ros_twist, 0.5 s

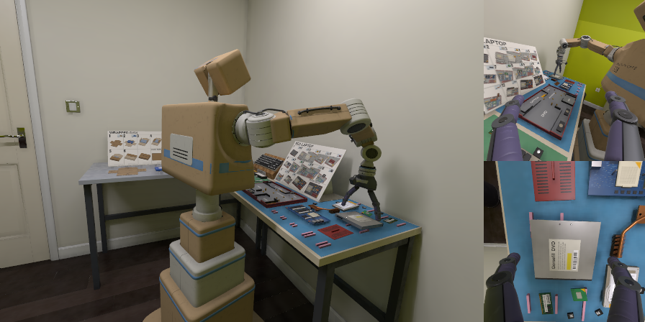R 447 -442 54, -8 1 -100, 27 96 -1, 126, tips 0 -79 144, 0 78 144. L 369 295 236, 5 -100 -7, -95 -7 30, 126, tips 0 75 146, 0 -74 147. Base. Camera -472 -776 400, 64 75 -19, 77 -64 4

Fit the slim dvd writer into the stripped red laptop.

right_twist: {linear: {x: 0.001, y: 0.000, z: -0.062}, angular: {x: 0.02, y: -0.01, z: 0.02}}
right_gripper: {position: 0.126}
right_thumb: {thumb_x: 0.000, thumb_y: 0.000, thumb_z: 0.000}
right_index: {index_x: 0.000, index_y: 0.000, index_z: 0.000}
left_twist: {linear: {x: -0.001, y: 0.000, z: 0.000}, angular: {x: 0.00, y: 0.00, z: 0.00}}
left_gripper: {position: 0.126}
left_thumb: {thumb_x: 0.000, thumb_y: 0.000, thumb_z: 0.000}
left_index: {index_x: 0.000, index_y: 0.000, index_z: 0.000}
cmd_vel: {linear: {x: 0.000, y: 0.000}, angular: {z: 0.000}}
